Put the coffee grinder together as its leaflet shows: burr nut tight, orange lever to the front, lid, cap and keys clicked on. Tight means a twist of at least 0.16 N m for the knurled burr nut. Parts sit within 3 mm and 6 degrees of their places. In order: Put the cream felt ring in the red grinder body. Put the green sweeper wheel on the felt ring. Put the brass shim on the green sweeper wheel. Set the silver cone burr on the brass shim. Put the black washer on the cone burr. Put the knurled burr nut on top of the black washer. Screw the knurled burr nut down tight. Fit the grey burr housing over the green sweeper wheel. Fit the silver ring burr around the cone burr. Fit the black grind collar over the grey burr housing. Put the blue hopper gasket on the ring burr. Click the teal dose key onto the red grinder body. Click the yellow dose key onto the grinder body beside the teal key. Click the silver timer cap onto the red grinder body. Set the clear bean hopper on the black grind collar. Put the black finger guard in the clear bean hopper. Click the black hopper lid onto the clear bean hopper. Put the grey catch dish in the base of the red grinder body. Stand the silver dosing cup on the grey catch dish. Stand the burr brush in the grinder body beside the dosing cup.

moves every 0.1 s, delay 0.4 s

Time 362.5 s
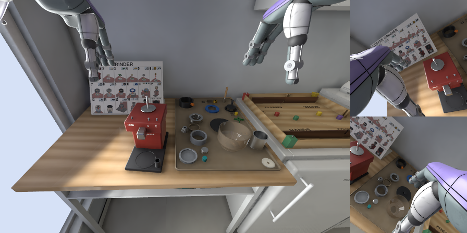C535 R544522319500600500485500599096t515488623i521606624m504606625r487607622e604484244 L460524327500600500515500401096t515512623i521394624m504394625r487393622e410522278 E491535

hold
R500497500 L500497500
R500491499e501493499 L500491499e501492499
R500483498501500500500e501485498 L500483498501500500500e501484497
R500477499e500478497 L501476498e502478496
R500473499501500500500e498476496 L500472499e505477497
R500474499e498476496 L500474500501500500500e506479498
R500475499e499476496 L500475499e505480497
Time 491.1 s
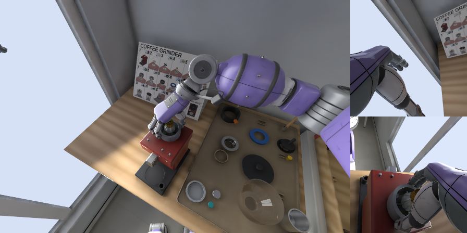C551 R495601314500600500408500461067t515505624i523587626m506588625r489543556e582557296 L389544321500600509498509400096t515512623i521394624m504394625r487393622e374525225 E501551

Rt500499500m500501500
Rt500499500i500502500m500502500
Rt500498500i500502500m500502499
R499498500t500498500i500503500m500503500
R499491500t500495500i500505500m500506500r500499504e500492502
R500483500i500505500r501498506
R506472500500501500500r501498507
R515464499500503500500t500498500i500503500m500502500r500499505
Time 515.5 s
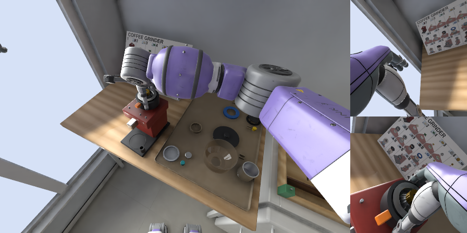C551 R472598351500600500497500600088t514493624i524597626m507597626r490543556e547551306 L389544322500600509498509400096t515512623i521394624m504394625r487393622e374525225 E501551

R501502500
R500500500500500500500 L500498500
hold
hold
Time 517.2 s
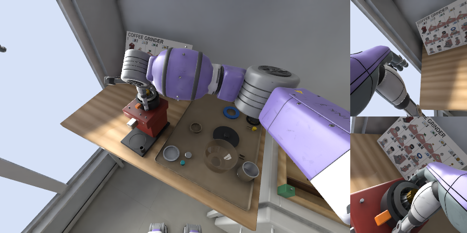C551 R472599351500600501497499600092t515490624i524598625m506598625r490543556e546552306 L389544321500600509498509400096t515512623i521394624m504394625r487393622e374525225 E501551

R514476504i500502500m500503500r500499502
R528477507500499500500t500501500r500499505
R542492509500498500500t500502501r500499505
R549508510500498500500r500499505e546502494
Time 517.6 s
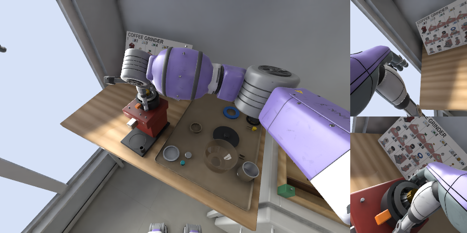C551 R472598351500600500497500600096t515489623i524601625m506600625r490543556e546552306 L389544321500600509498509400096t515512623i521394624m504394625r487393622e374525225 E501551

R552518509499498500500r500499505e546505490
R553519510r500499504e546506486
R551519509500498500500r500499503 L500499500
R551521509t500499500
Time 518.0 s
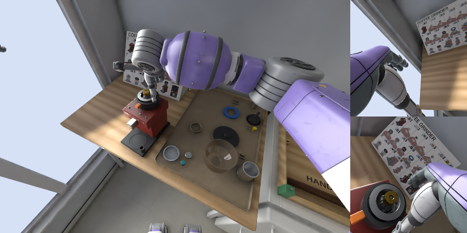C551 R483590354500600501495499600096t515490624i524602625m506603625r490542560e557548306 L389544321500600509498509400096t515512623i521394624m504394625r487393622e374525225 E501551

R551522510500499500500
R549521510500499500500
R550521511500498500500e530502481
R550520511e527500482
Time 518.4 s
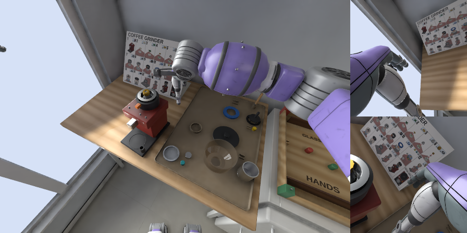C551 R505598358500600500493500600096t515491624i524603625m506603625r490541565e576551301 L389544321500600509498509400096t515512623i521394624m504394625r487393622e374525225 E501551

R551520510500499500500e525501482
R551520508500498500500e522501482
R553519510
R552518511500499500500
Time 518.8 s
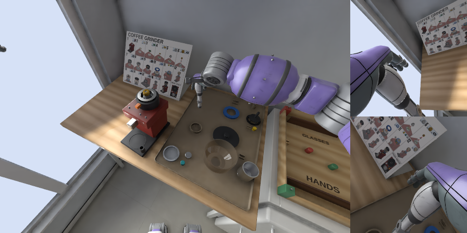C551 R529608363500600500490500599096t515490624i524603625m506603625r490540566e593554290 L389544321500600509498509400096t515512623i521394624m504394625r487393622e374525225 E501551

R550521512500499500500
R549523513500498500500
R544524510
R540523508500499500500
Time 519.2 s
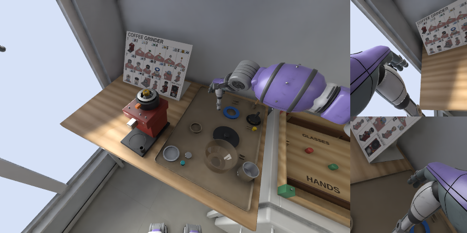C551 R551616367500600500488500599096t515490624i524603625m506603625r490540566e601554283 L389544321500600509498509400096t515512623i521394624m504394625r487393622e374525225 E501551

R525523503
R510521500e497505501
R501513499e498503501
Re499501500
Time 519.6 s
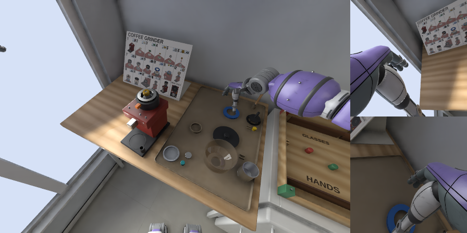C551 R569625371500600500486500599096t515490624i524603625m506603625r490540566e602556281 L389544321500600509498509400096t515512623i521394624m504394625r487393622e374525225 E501551

R499500500
hold
hold
R500500500
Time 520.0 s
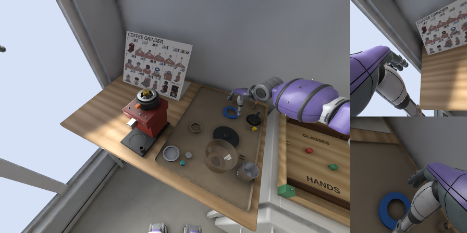C551 R576633371500600500485500599096t515490624i524603625m506603625r490540566e601558281 L389544321500600509498509400096t515512623i521394624m504394625r487393622e374525225 E501551

R500504499
R501511499
R501517498
R500519498
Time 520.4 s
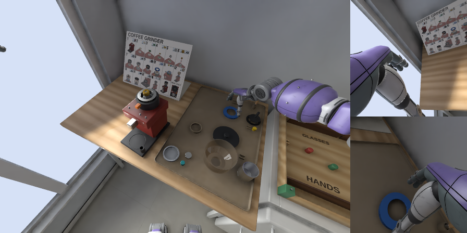C551 R576633372500600500485500599096t515490624i524603625m506603625r490540566e601558281 L389544321500600509498509400096t515512623i521394624m504394625r487393622e374525225 E501551

R500518499
R500514500
R500510500t500507501i500493501m500495500
R501505500t500512501i500487501m500489500
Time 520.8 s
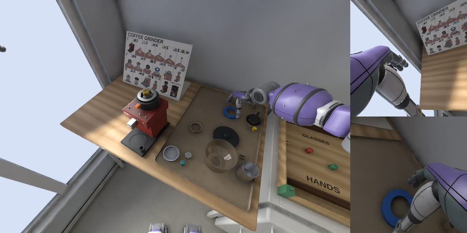C551 R576638371500600500485500599096t515490624i524603625m506603625r490540566e600560281 L389544321500600509498509400096t515512623i521394624m504394625r487393622e374525225 E501551

Rt500512500i500488500m500488500
Rt500508500i500492499m500489500
R500501500500499500500t500499500i499501500m500501500
Rt500508502i499497501m500498500r500500498
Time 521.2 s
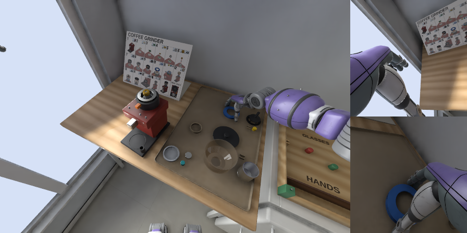C551 R576643371500600500485500599091t515493624i524598626m506600625r490540566e598563282 L389544321500600509498509400096t515512623i521394624m504394625r487393622e374525225 E501551

R500501500500500500500t501519503i499494502m500495500r500500497
Rt501520502i499492501m500493500
Rt501519501i499489501m500491500r500500497
Ri499489500r500500497
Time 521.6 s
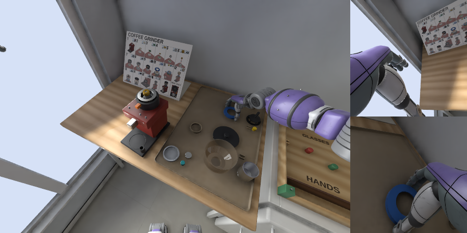C551 R576644371500600500484500599081t515496625i524593625m506593625r490540566e597563282 L389544321500600509498509400096t515512623i521394624m504394625r487393622e374525225 E501551

hold
R500495500r500500497
R500486499
R494474499500496500500
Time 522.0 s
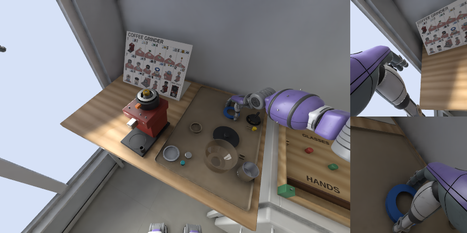C551 R576644371500600500485500599078t515500626i524593626m506593625r490540562e597564282 L389544321500600509498509400096t515512623i521394624m504394625r487393622e374525225 E501551

R484464497500491500500t500519501r500501498
R473459495500487500500e510479499
R464459492500485500500e507480501
R460462490499485500500r500501499e504483503
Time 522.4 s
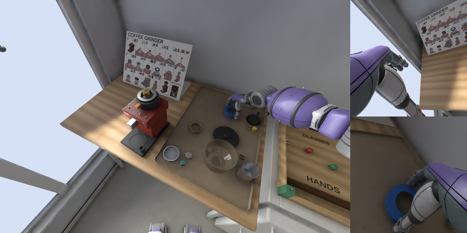C551 R575638371500600500483500598078t515499626i524592626m506592626r490540559e600561281 L389544321500600509498509400096t515512623i521394624m504394625r487393622e374525225 E501551

R460465490499486500500
R459464492500485500500
R458462493500485500500r500501499
R458463492499485501500
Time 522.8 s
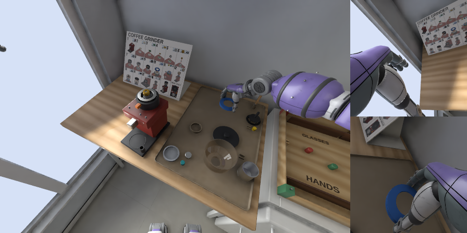C551 R561621368500600501463500593078t515499626i524592626m506593626r490542557e603553281 L389544322500600509498509400096t515512623i521394624m504394625r487393622e374525225 E501551

R458465492499485501500
R456467492499484500500
R453470490500483500500e483487517
R451472489500484500500e481487518
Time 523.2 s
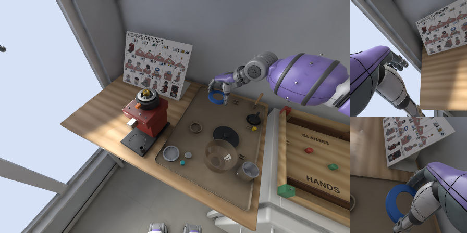C551 R544605364500600501444500583078t515499626i524592626m506593626r490543556e601548285 L389544321500600509498509400096t515512623i521394624m504394625r487393622e374525225 E501551

R448472490500485500500e476489520
R448476491499486500500e472492520
R449479491500486501500e470492519
R448484490500486501500
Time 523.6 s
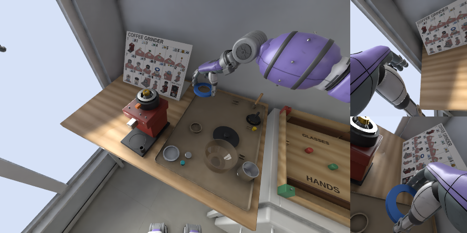C551 R527594361500600501428500569078t515499626i524592626m506593626r490543556e597545290 L389544321500600509498509400096t515512623i521394624m504394625r487393622e374525225 E501551

R448490490500486500500
R445491490500486500500
R446491490500486500500
R450497490500485501500
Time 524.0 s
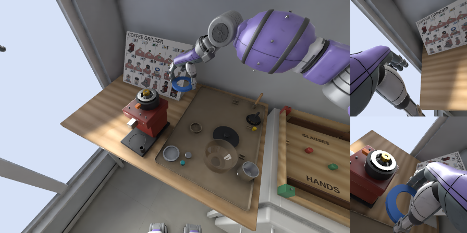C551 R502583356500600500413500550078t515499626i524592626m506593626r490543556e582540300 L389544321500600509498509400096t515512623i521394624m504394625r487393622e374525225 E501551

R460510492500485501500e465505507
R475520495500489500500
R488522497500494500500
R498517499
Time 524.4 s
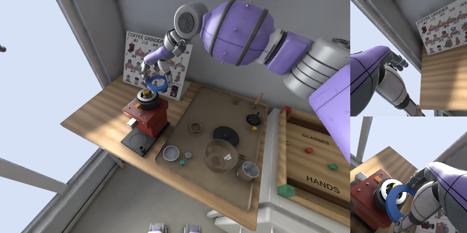C551 R481580352500600500405500533078t515499626i524592626m506593626r490543556e568539305 L389544321500600509498509400096t515512623i521394624m504394625r487393622e374525225 E501551

R501509500
hold
Rt500518501
hold
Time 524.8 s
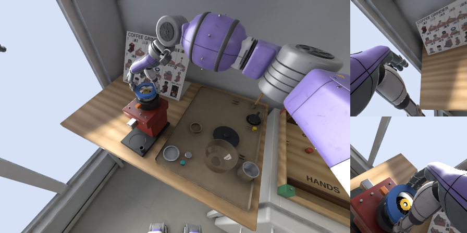C551 R472588350500600500402500519078t515499626i524592626m506593626r490543556e557544307 L389544321500600509498509400096t515512623i521394624m504394625r487393622e374525225 E501551

hold
R499500500
R498501501500500497500
R496502502499500494500
R495501502499500493500
R496502502499500494500
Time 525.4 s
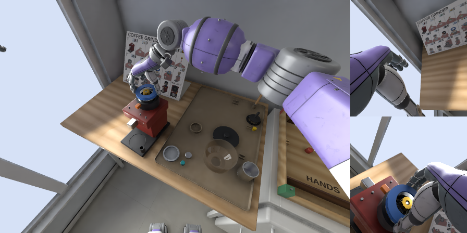C551 R472589350500600500402500520078t514499626i524592626m506593626r490543556e557544307 L389544321500600509498509400096t515512623i521394624m504394625r487393622e374525225 E501551

R498503502499500496500
R499504501
R501504500
R502503499
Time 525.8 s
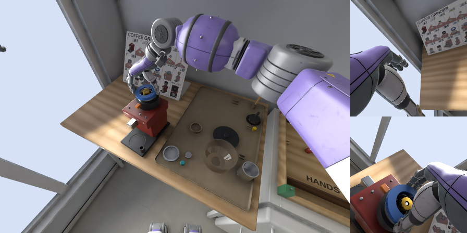C551 R471589351507600499402507519078t514499626i524592626m506593626r490543556e553542307 L389544321500600509498509400096t515512623i521394624m504394625r487393622e374525225 E501551

R503501499501500501500
R503500500501500502500
R502501500501500503500
R501502500501500505500
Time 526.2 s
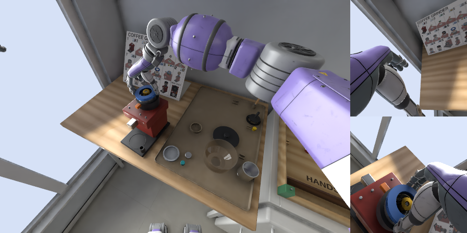C551 R471591351510599498402510519078t514499626i524592626m506593626r490543556e550542307 L389544321500600509498509400096t515512623i521394624m504394625r487393622e374525225 E501551

R501503500501500506500
R501504500501500506500
R500504500
R500504501
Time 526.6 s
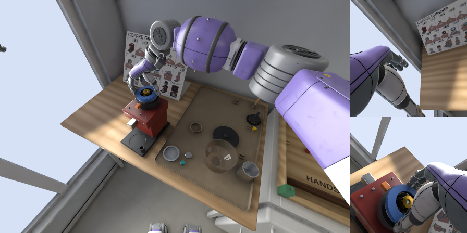C551 R472591351508600499402508519078t514499626i524592626m506593626r490543556e553543307 L389544321500600509498509400096t515512623i521394624m504394625r487393622e374525225 E501551

hold
R500502500
hold
hold
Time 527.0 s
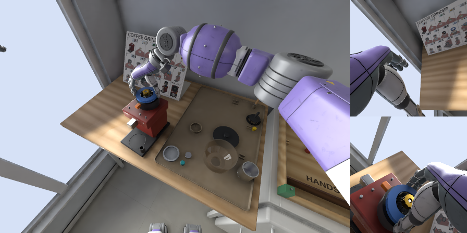C551 R472593351500600500402500519078t514499625i524592626m506592626r490543556e556546306 L389544321500600509498509400096t515512623i521394624m504394625r487393622e374525225 E501551

Rt501510501i500495501m500495500
R500502500500501500500t500501500i500499500m500499500
R501501500500500500500t500499500i500501500m500501500
Rt500499500i500502500m500502500
Rt500499500i500502500m500502500
R500499500t500498500i500502500m500503500
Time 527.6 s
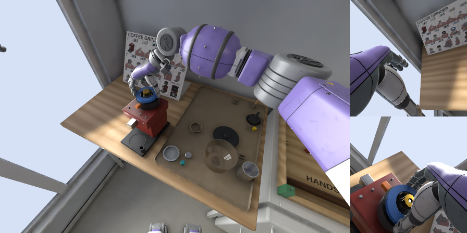C551 R472593351499600501402499520079t514498625i524592626m506592626r490543556e556547306 L389544321500600509498509400096t515512623i521394624m504394625r487393622e374525225 E501551

R500491499i500502500
R502483497500499500500t501500500i500498500m500497500r500497510
R511479486501495499500t501507500i500492500m500491500e518487499
R522481472502491499500t501509500i500489500m500488500
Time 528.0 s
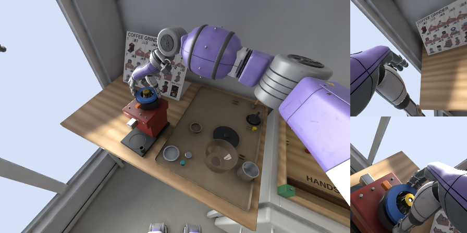C551 R472593351500600500402500519083t514496625i524595626m506595626r490543556e557547306 L389544321500600509498509400096t515512623i521394624m504394625r487393622e374525225 E501551

R529490461502490500500t500508499i500489500m500488500r500500503
R531501456502491500500t500508499i500489500m500488500
R531514456502491500500t500509500i500489500m500488500
R530524459501490500500t500511500i500488500m500488500e538512482
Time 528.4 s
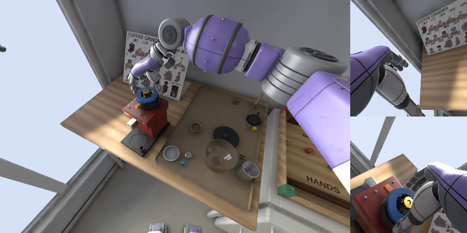C551 R477585345500600503401500513072t515501625i524588626m506588626r490540565e564542306 L389544321500600509498509400096t515512623i521394624m504394625r487393622e374525225 E501551

R528533461501489500500t500511500i500494500m500494500
R525537464502489500500t500510500i500495500m500496500
R523541467502489500500t500502500
R521543470502490500500t501508498i499493498m500494498r500500499
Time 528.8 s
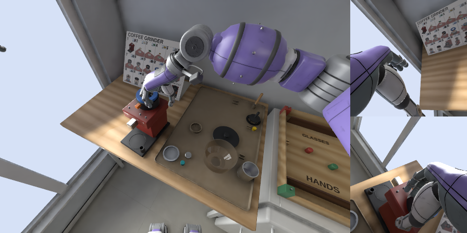C551 R488588329500600506400500501050t515510625i524576626m506574626r490540566e578545301 L389544321500600509498509400096t515512623i521394624m504394625r487393622e374525225 E501551

R521546472502490500500t500502500i500499500m500500499r499500500
R520546475502491500500t500504499i500499499m500499499r499500500e515516480
R519545477502491500500t501513498i499495499m500496499r500500498e513514482
R516541480502491500500t500501500i500501500m500501501r501500500
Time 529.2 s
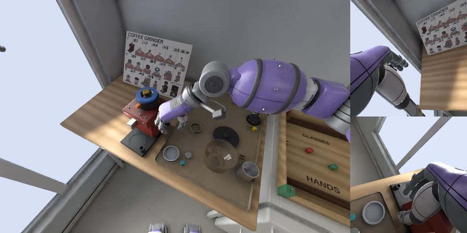C551 R499607313498599510401500483032t515521624i524568625m506568625r490540566e593555290 L389544321500600509498509400096t515512623i521394624m504394625r487393622e374525225 E501551

R510533487501494500500t500507499i500498500m500498500r501500499
R504523495t499495501i501505501m500504501r500500501
R500513498t499496501
hold
